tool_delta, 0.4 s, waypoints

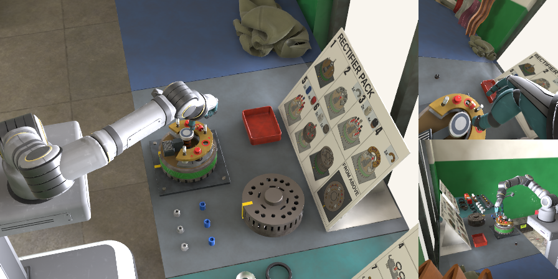R -41 1129 1022, -13 98 13, 70 0 71, 33, tips 13 8 105, 13 69 105, 5 37 63. Base. Camera 1279, -2 76 65, 100 2 0

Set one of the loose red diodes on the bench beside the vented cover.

R501501502492506534490t500506500i500492500m500500500 B500500500
